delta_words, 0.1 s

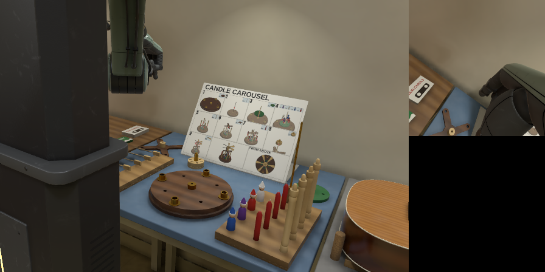R -201 236 1263, 0 100 0, 49 0 87, 81, tips 20 -13 147, 20 121 150, 8 53 95, -13 48 82. Base. Camera 527, 2 34 94, 100 -7 0

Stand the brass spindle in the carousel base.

R right 0 open 1t500500500i500501500m500500495r500500498
